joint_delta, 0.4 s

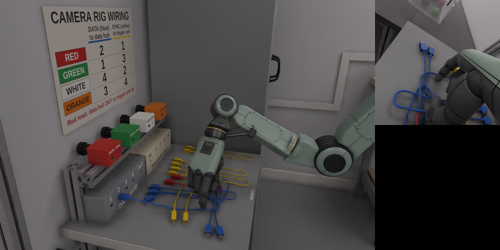R joints -23 28 90 36 -102 -59, 555 333 17, 1 1 -100, -8 100 1, 23, tips 23 35 128, 26 101 149, 8 52 89, -13 48 80. Torso joints 544. Camera 196 963 512, 53 -77 -36, -83 -56 0

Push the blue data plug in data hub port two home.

R494476535497484510501t501500500i505503502m500500500r500500499
